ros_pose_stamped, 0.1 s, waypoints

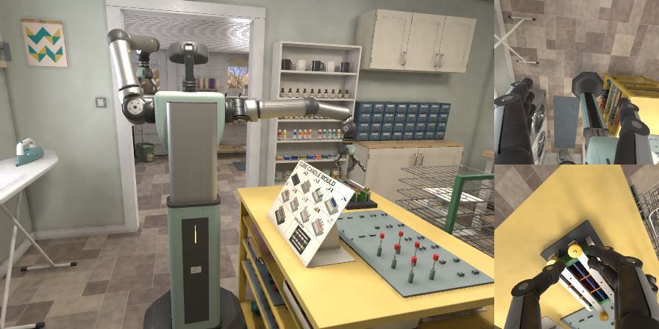R 75 -864 980, -2 -1 -100, -53 -85 2, 34, tips 0 -27 145, 23 25 146, 0 25 147, -23 102 129. L 507 224 1360, 0 0 -100, 0 -100 0, 126, tips 0 76 145, 23 -74 147, 0 -74 147, -23 -74 147. Base. Camera -1354 72 1432, 94 -24 -26, -24 -97 3
right_pose: {position: {x: 0.0750, y: -0.8637, z: 0.9798}, orientation: {x: 0.962, y: -0.274, z: -0.009, w: 0.006}}
right_gripper: {position: 0.0340}
right_thumb: {thumb_x: 0.0000, thumb_y: -0.0269, thumb_z: 0.1450}
right_index: {index_x: 0.0230, index_y: 0.0248, index_z: 0.1462}
right_middle: {middle_x: 0.0000, middle_y: 0.0248, middle_z: 0.1470}
right_ring: {ring_x: -0.0230, ring_y: 0.1023, ring_z: 0.1293}
left_pose: {position: {x: 0.5066, y: 0.2244, z: 1.3597}, orientation: {x: -1.000, y: 0.000, z: 0.000, w: 0.001}}
left_gripper: {position: 0.1261}
left_thumb: {thumb_x: 0.0000, thumb_y: 0.0757, thumb_z: 0.1449}
left_index: {index_x: 0.0230, index_y: -0.0741, index_z: 0.1465}
left_middle: {middle_x: 0.0000, middle_y: -0.0741, middle_z: 0.1465}
left_ring: {ring_x: -0.0230, ring_y: -0.0741, ring_z: 0.1465}
base: {forward: 0.0000, left: 0.0000, turn_left: 0.000}

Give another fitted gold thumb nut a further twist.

right_pose: {position: {x: 0.0744, y: -0.8633, z: 0.9788}, orientation: {x: 0.962, y: -0.272, z: -0.010, w: 0.003}}
right_gripper: {position: 0.0342}
right_thumb: {thumb_x: 0.0000, thumb_y: -0.0277, thumb_z: 0.1447}
right_index: {index_x: 0.0230, index_y: 0.0258, index_z: 0.1460}
right_middle: {middle_x: 0.0000, middle_y: 0.0249, middle_z: 0.1469}
right_ring: {ring_x: -0.0230, ring_y: 0.1020, ring_z: 0.1298}
left_pose: {position: {x: 0.5065, y: 0.2252, z: 1.3598}, orientation: {x: -1.000, y: 0.000, z: -0.001, w: 0.000}}
base: {forward: 0.0005, left: 0.0001, turn_left: 0.000}
